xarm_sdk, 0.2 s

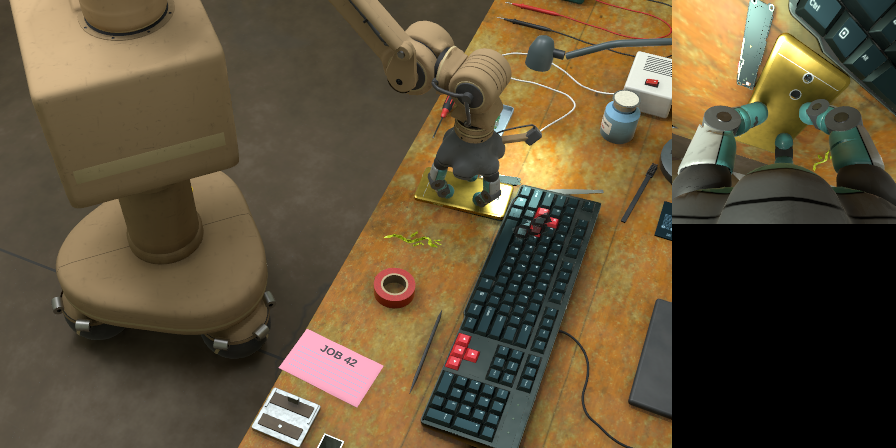R 459 -536 29, 0 0 -100, -65 -76 0, 39, tips 0 -30 120, 25 15 119, -26 15 120. Camera -65 -1401 1080, 21 62 -75, 94 -35 -2
arm.set_servo_cartesian([458.8, -535.6, 29.0, -180.0, 0.1, -40.6])
arm.set_gripper_position(249)
arm.move_thumb(0.0, -30.2, 119.6)
arm.move_index(25.4, 14.7, 119.4)
arm.move_middle(-26.0, 15.0, 119.8)

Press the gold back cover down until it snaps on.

arm.set_servo_cartesian([459.6, -536.7, 26.6, -180.0, 0.2, -40.6])
arm.set_gripper_position(277)
arm.move_thumb(0.0, -30.8, 120.0)
arm.move_index(30.2, 17.4, 121.4)
arm.move_middle(-26.3, 15.2, 119.9)
